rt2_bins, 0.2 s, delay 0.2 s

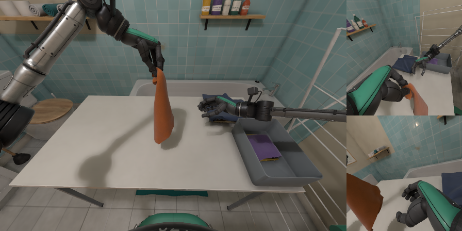R 508 -133 210, -10 88 -46, 99 12 2, 41, tips 15 19 124, 21 75 125, 4 75 125, -12 76 122, -27 77 110. L 495 53 395, -32 -29 -91, -67 74 0, 0, tips 16 -40 125, 22 -52 126, 8 -52 125, -12 -47 122, -28 -49 110. Base. Head 0 41. Camera 110 0 573, 71 0 -70, 0 -100 0

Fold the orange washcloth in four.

0 129 128 129 128 128 139 145 128 128 128 128 128 128 128 128 128 128 128 128 128 128 128 128 129 128 131 122 105 255 128 128 128 128 128 128 128 128 128 128 128 128 128 128 128 128 128 128 128 128
